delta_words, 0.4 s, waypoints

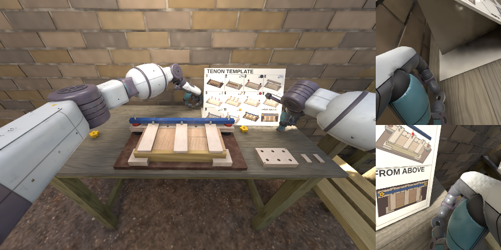R 488 400 501, 4 100 2, 85 -4 53, 10, tips 24 35 134, 27 76 136, 9 55 82. L 40 401 746, 2 99 11, -97 5 -26, 9, tips 24 -36 133, 27 -76 136, 9 -55 82. Camera 421, 0 60 80, 100 0 0

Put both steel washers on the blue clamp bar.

R left 98 up 78 near 26 ccw 13 close 10t500504498i500496499m500500500 L left 118 up 56 near 79 ccw 13 close 9t500497499i501504498m500500500
